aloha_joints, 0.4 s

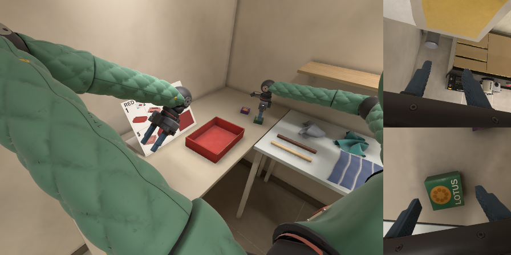R joints 80 60 -87 82 86 -83 -19, 853 -545 50, 0 0 -100, 66 -75 0, 88. L joints 124 34 -130 117 -71 111 1, 611 259 250, -29 71 -64, -93 -37 1, 50. Torso joints 626. Base. Camera 79 349 701, 73 -36 -58, -42 -91 3
[2.165, 0.586, -2.266, 2.050, -1.232, 1.940, 0.020, 0.45, 1.399, 1.045, -1.522, 1.423, 1.496, -1.452, -0.338, 0.80, 0.626, 0.000, 0.000, 0.000]

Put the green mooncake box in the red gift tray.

[2.165, 0.586, -2.266, 2.051, -1.232, 1.940, 0.020, 0.46, 1.363, 1.035, -1.523, 1.410, 1.482, -1.418, -0.339, 0.80, 0.626, 0.000, 0.000, 0.000]
